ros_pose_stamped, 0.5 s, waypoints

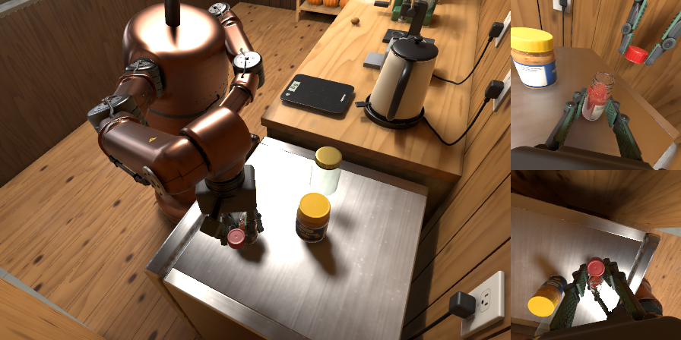R 676 -587 146, 0 0 -100, -87 -50 0, 38. L 657 -514 43, 74 -52 -42, -58 -82 0, 41. Camera 876 -834 704, -33 57 -76, 89 46 -5
right_pose: {position: {x: 0.6756, y: -0.5871, z: 0.1465}, orientation: {x: -0.866, y: 0.500, z: 0.001, w: 0.000}}
right_gripper: {position: 0.0379}
left_pose: {position: {x: 0.6574, y: -0.5143, z: 0.0434}, orientation: {x: 0.805, y: -0.254, z: 0.511, w: 0.164}}
left_gripper: {position: 0.0410}

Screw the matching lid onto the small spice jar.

right_pose: {position: {x: 0.6594, y: -0.5336, z: 0.1372}, orientation: {x: -0.914, y: 0.401, z: -0.061, w: -0.027}}
right_gripper: {position: 0.0249}
left_pose: {position: {x: 0.6576, y: -0.5145, z: 0.0427}, orientation: {x: 0.805, y: -0.254, z: 0.511, w: 0.164}}
left_gripper: {position: 0.0295}
